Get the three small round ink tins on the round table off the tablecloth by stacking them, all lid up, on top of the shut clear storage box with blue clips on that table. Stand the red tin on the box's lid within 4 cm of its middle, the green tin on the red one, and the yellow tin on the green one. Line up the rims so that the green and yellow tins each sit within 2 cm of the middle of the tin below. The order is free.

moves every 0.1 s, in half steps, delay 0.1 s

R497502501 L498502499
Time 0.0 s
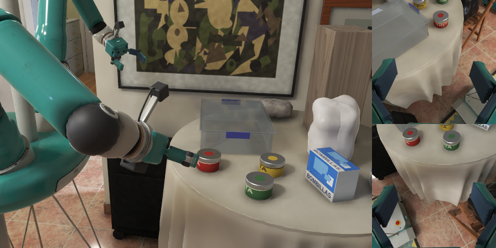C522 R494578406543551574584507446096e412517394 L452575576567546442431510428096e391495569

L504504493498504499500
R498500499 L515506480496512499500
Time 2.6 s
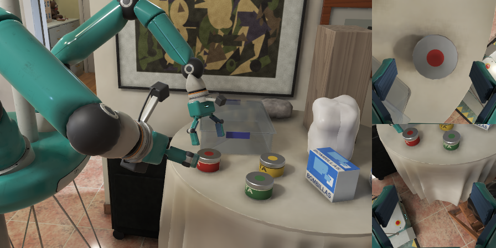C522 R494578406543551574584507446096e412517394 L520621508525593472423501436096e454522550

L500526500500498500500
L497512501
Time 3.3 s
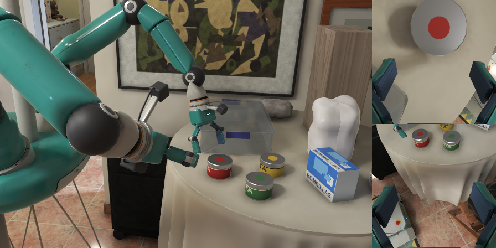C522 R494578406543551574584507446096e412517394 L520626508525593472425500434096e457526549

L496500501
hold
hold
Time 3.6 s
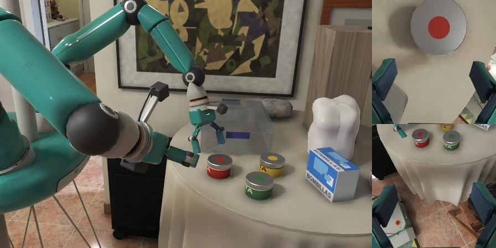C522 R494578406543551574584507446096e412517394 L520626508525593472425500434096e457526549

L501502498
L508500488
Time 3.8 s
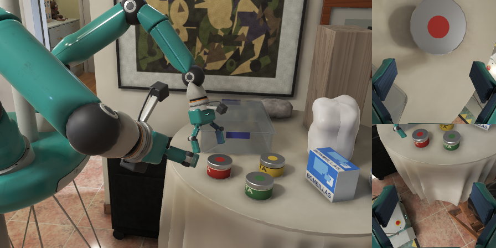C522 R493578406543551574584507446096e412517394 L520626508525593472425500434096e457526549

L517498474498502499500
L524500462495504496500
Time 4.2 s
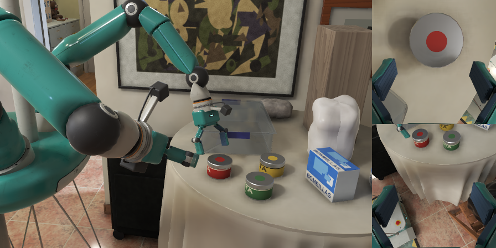C522 R494578406543551574584507446096e412517394 L524626503525592470424500435096e459528546

L519534470495506496500
L510544484
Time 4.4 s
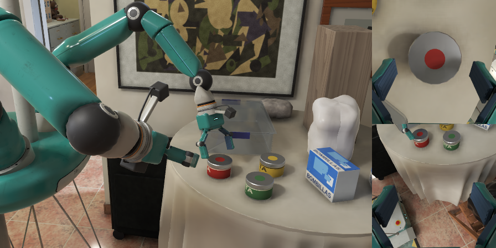C522 R494578406543551574584507446096e412517394 L528628497526591467422500438096e462534543

L501546496499500497460
L497536501499500497460
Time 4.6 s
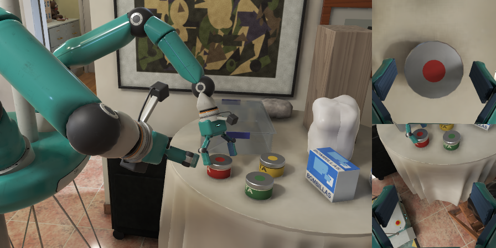C522 R494578406543551574584507446096e412517394 L529633496526590466421500439096e464537542

L497524501500500500460
L497512501500500500460
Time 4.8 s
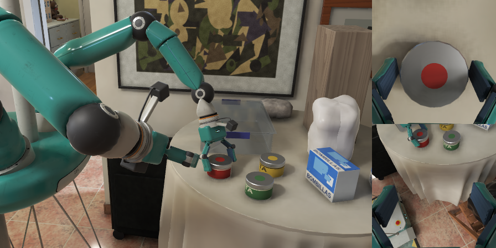C522 R494578406543551574584507446096e412517394 L529637496527590466421500439083e465539542

L497506501500500500460
R499502502 L497506501500500500490
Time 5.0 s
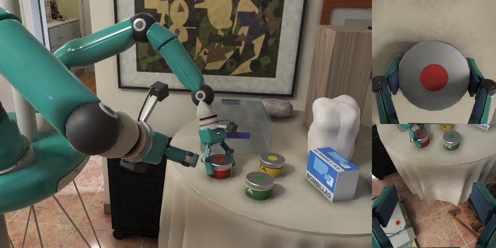C522 R493578406543551574584507446096e412517394 L529637496527590466421500438076e465539542

L497506501500500500490
L497506501500500500490
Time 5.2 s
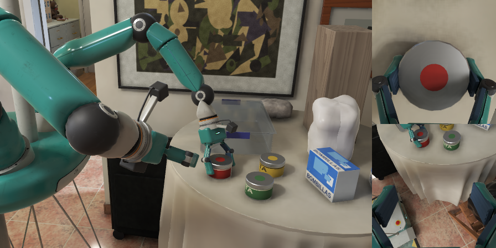C522 R493578406543551574584507446096e412517394 L529637496527590466421500438076e465539542

hold
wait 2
L497488501
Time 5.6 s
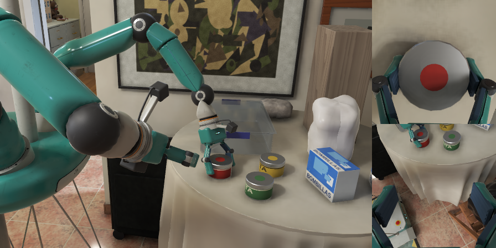C522 R493578406543551574584507446096e412517394 L529637496527590466421500438076e465539542

L497470501
L501442504501498498500
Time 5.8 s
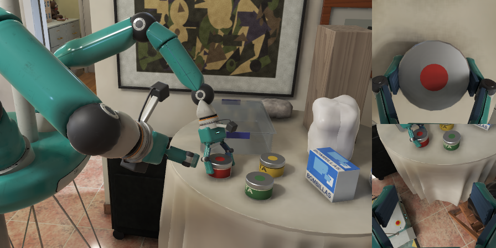C522 R494578406543551574584507446096e412517394 L529634496527590466421500438076e464537542

L499424510500494500500
L503410522500488500500
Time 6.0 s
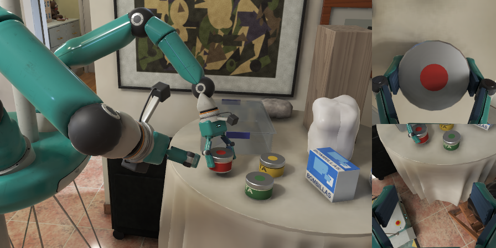C522 R494578406543551574584507446096e412517394 L529626497528590467423500437076e461532543

L507408536500482500500
L513414553500478500500
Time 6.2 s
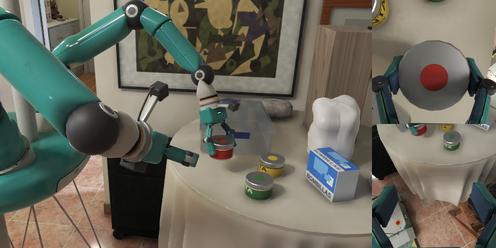C522 R493578406543551574584507446096e412517394 L530616501530590468427500432076e457526545

L519426568500478500500
L523440582500480500500
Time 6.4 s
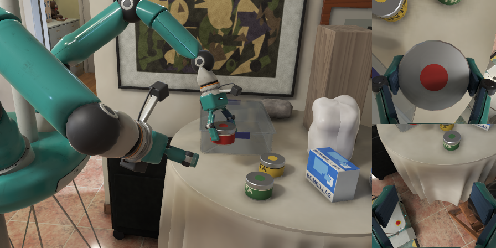C522 R494578406543551574584507446096e412517394 L532608508532590471433500426076e454522549

L524452591500480500500
L526468598500478500500
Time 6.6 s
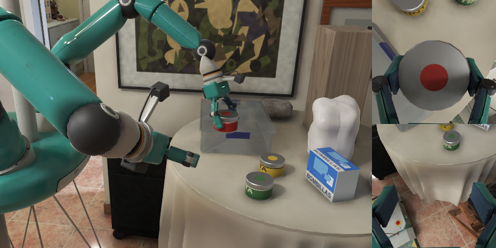C522 R494578406543551574584507446096e412517394 L535603518534590473439500421076e452521553

L527480600500478500500
L526492602500478500500
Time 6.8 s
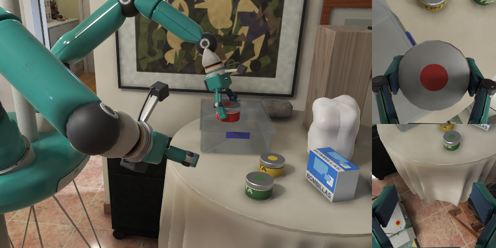C522 R493578406543551574584507446096e412517394 L538600529536590476445500416076e451521557

L526502602500478500500
L526510602502478501500
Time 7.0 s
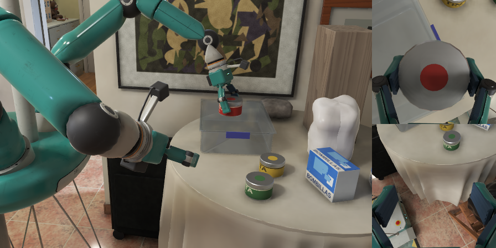C522 R494578406543551574584507446096e412517394 L541600540538590479452499412076e452523561

L524516601503478499500
L524522597501480498500
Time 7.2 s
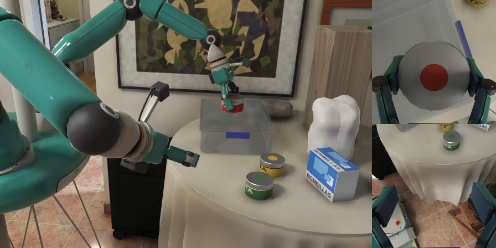C522 R494578406543551574584507446096e412517394 L544602551539590482460500408076e453525565

L524526591501482498500
L519530574500488500500
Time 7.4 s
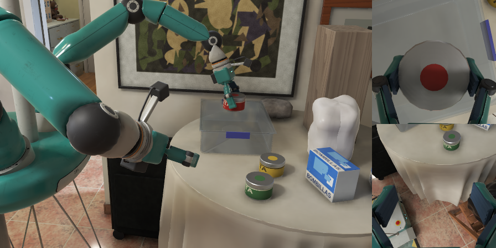C522 R494578406543551574584507446096e412517394 L547605561541590485466500406076e454529568

L514530558500494500500
L509526537
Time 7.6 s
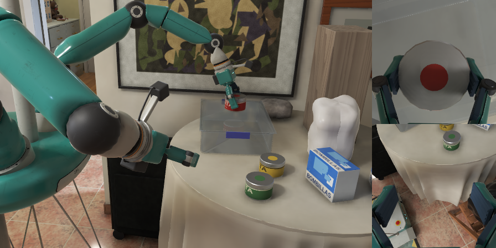C522 R494578406543551574584507446096e412517394 L549608568541590486469499405076e456533570

L501520522503498499500
L497510508
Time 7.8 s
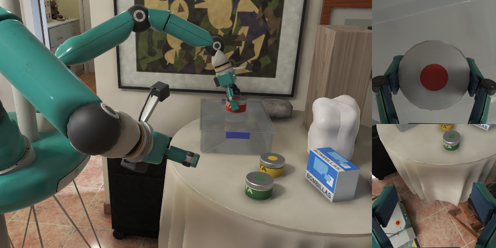C522 R494578406543551574584507446096e412517394 L550611570541590487469500405076e457535571

hold
hold
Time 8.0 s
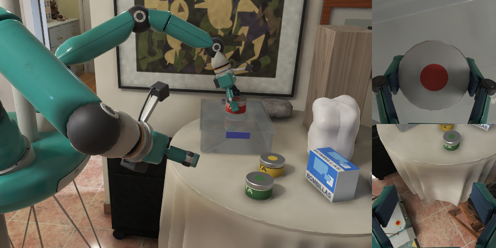C522 R494578406543551574584507446096e412517394 L549611571541590487469500405076e457535571

L498500499
hold
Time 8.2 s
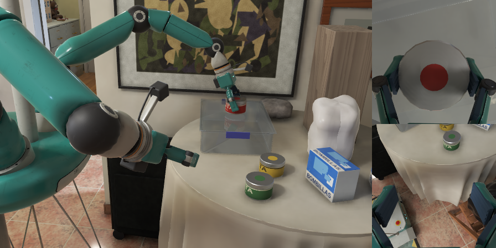C522 R494578406543551574584507446096e412517394 L549611570541590487469500405076e457536571

L497504501
L496506501
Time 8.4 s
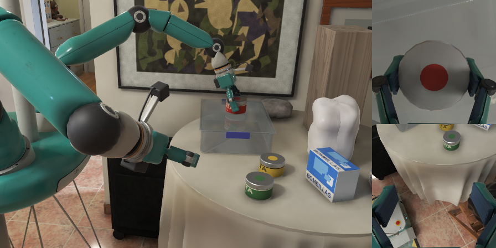C522 R494578406543551574584507446096e412517394 L550611570541590487469500405076e457536571

L496508501
L498508499
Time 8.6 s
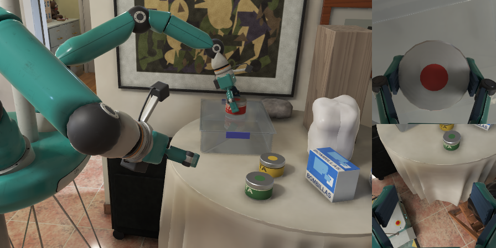C522 R494578406543551574584507446096e412517394 L549612571541590487469500405076e457536572

L498510499
L498510499500500500520
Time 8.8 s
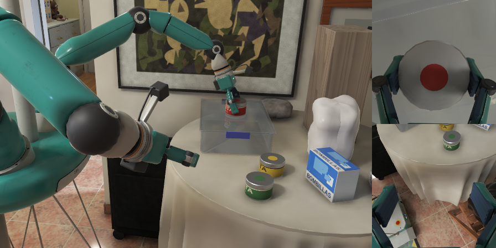C522 R494578406543551574584507446096e412517394 L550613570541590487469500405076e458537572

hold
L498502499
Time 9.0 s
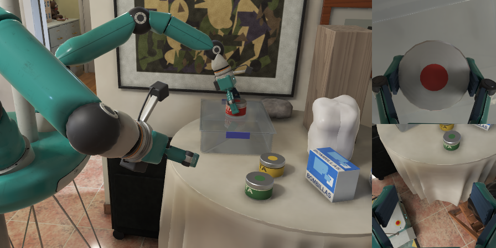C522 R493578406543551574584507446096e412517394 L550613570541590487469500405077e458537572

hold
hold
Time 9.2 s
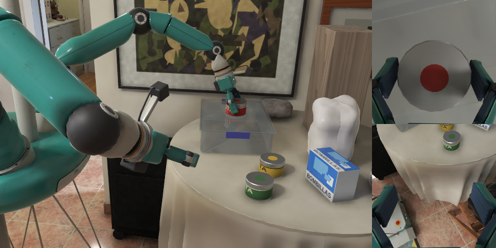C522 R494578406543551574584507446096e412517394 L550613570541590487469500405096e458537571

L496500501
hold
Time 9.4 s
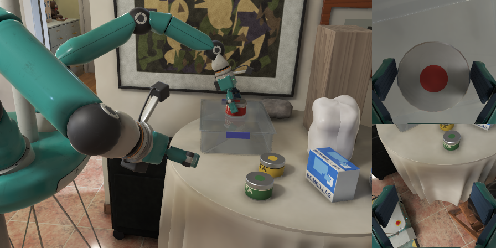C522 R494578406543551574584507446096e412517394 L550613570541590487469500405096e458537571

hold
L493484502
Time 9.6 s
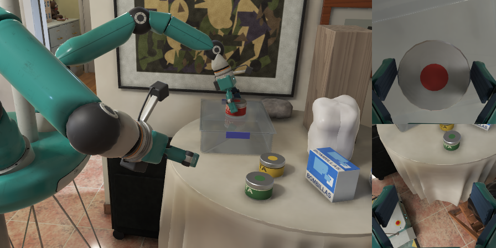C522 R493578406543551574584507446096e412517394 L550613571541590487469500405096e458537571

L489464501
L484440497
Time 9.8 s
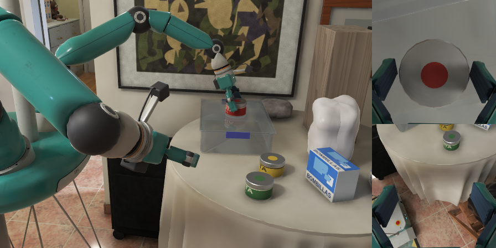C522 R494578406543551574584507446096e412517394 L549610571541590487469500405096e456534572

L481430487
L483434456498504499500
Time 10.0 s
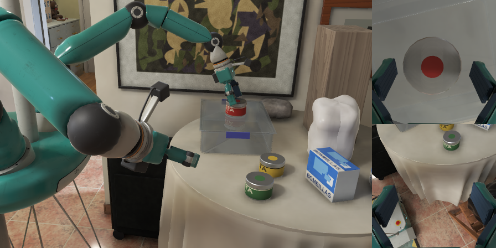C522 R494578406543551574584507446096e412517394 L547602570541590487469500405096e453530571

L489450422498510499500
L496476399499514497500
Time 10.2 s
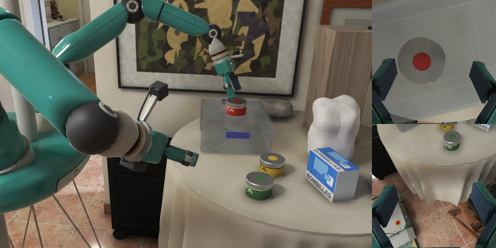C522 R493578406543551574584507446096e412517394 L546597564541590486467500405096e452527570

L502498391499514497500
L502512391499516497500
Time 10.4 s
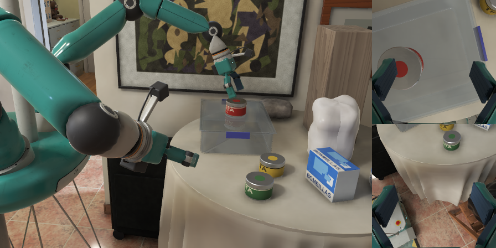C522 R494578406543551574584507446096e412517394 L546595550541589483461500408096e452524564

L504518391497516497500
L504524391497516497500
